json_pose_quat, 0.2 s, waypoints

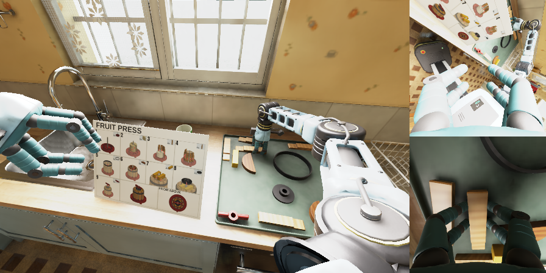R 464 -593 933, 0 0 -100, -74 67 0, 26, tips 18 -21 130, 19 21 130, -19 21 130, -19 -21 130. L 419 18 1291, -20 -60 -78, 0 -79 61, 34, tips 19 25 131, 19 -25 131, -19 -25 131, -19 25 131. Base. Head -34 40. Camera 125 -49 1501, 64 -43 -64, -56 -83 0
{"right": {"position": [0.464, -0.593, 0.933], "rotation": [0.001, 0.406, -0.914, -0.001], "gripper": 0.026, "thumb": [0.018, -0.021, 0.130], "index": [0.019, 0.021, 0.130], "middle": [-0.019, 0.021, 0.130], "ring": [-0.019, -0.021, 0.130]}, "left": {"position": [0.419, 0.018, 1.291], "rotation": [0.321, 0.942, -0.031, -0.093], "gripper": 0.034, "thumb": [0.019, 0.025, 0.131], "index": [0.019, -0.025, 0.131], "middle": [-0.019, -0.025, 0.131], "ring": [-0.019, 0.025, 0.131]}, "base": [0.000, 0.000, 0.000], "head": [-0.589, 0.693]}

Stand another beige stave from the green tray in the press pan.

{"right": {"position": [0.464, -0.592, 0.933], "gripper": 0.011, "thumb": [0.018, 0.001, 0.120], "index": [0.019, -0.014, 0.112], "middle": [-0.019, -0.014, 0.112], "ring": [-0.019, 0.013, 0.112]}, "left": {"ring": [-0.019, 0.024, 0.131]}}
